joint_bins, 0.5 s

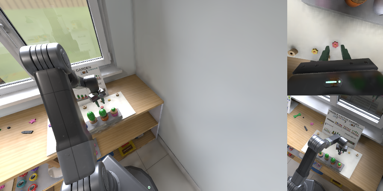R joints 31 51 77 0 52 -26, 503 -340 56, -1 0 -100, 7 100 0, 37. Torso joints 405. Base. Camera -119 -69 702, 43 -59 -69, -81 -59 0

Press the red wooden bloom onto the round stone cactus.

128 132 127 128 125 128 87 128 128 128 128
